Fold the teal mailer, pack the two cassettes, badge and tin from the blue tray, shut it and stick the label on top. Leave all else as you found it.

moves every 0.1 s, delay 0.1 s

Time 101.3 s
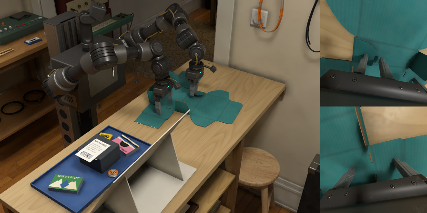C534 R506755627505600498455500411110e444676606 L542750652494599488455486412032e521676720

L510486516501500500500
L511491517502500500496
L515499514505500500500
L519505510509500501492
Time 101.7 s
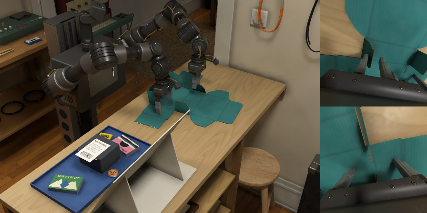C534 R506755627505600498455500411110e444676606 L546744658494599489455488411032e520673722

L521508507511500501500
L520508505510501501500
L513505503
L506503501
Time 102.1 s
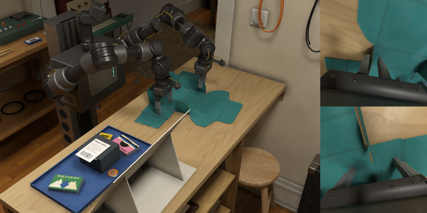C534 R506755627505600498455500411110e444676606 L553747661493600502455499411024e515676709

hold
hold
hold
hold
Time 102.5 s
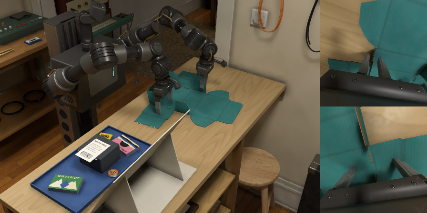C534 R506755627505600498455500411110e444676606 L554747661494600503455500411024e515676709

L502501499501500500495
hold
L501501499500500500495
L501501500500500500495
L501501500500500500495
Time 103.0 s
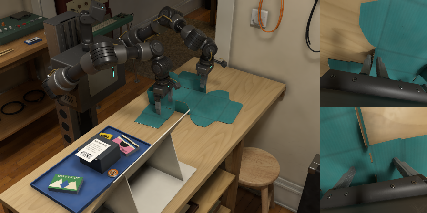C534 R506755627505600498455500411110e444676606 L554747661494600503455500411014e515676708

L501501499500500500495
L501501499500500500497
L501501499500500500497
hold
